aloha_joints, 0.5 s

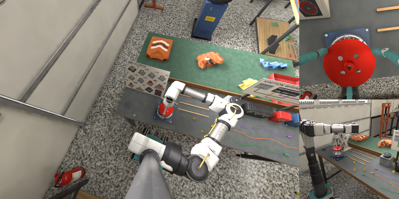R joints 84 26 -95 111 -98 86 25, 372 11 139, 0 0 -100, -49 -87 0, 121, tips 0 -65 199, 57 34 199, -59 35 199. Torso joints 475. Base. Camera 31 18 1115, 34 16 -93, 41 -91 0
[1.471, 0.450, -1.652, 1.944, -1.705, 1.494, 0.444, 0.69, 0.000, -0.065, 0.199, 0.057, 0.034, 0.199, -0.059, 0.035, 0.199, 0.475, 0.000, 0.000, 0.000]

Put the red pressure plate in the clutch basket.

[1.451, 0.449, -1.666, 1.937, -1.731, 1.478, 0.442, 0.61, 0.000, -0.038, 0.198, 0.023, 0.015, 0.198, -0.023, 0.012, 0.197, 0.475, 0.000, 0.000, 0.000]
